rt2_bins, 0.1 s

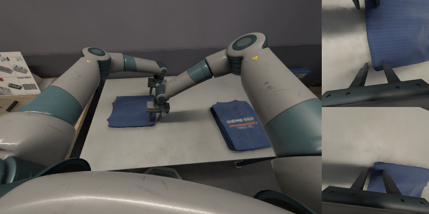R 478 107 41, -5 20 -98, -21 96 20, 52. L 679 144 41, -5 20 -98, -21 96 20, 52. Base. Camera 130 11 684, 58 8 -81, 14 -99 0

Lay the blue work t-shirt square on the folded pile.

0 128 129 125 128 128 128 152 128 128 125 128 128 128 152 128 128 128
